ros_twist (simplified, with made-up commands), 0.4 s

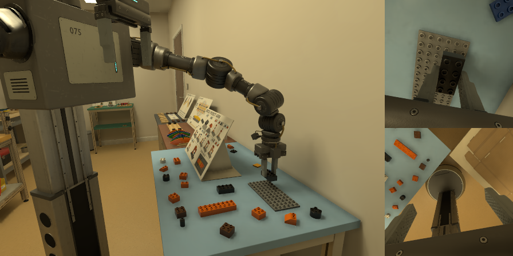R 363 -132 487, 0 0 -100, 0 -100 0, 110. L 642 302 66, 0 -1 -100, 82 58 0, 31. Camera 657 -508 439, -38 90 -23, 93 38 -3

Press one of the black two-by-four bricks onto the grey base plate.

right_twist: {linear: {x: 0.000, y: 0.000, z: 0.000}, angular: {x: 0.00, y: 0.00, z: 0.00}}
right_gripper: {position: 0.110}
left_twist: {linear: {x: -0.002, y: -0.002, z: -0.062}, angular: {x: 0.00, y: 0.00, z: 0.00}}
left_gripper: {position: 0.020}
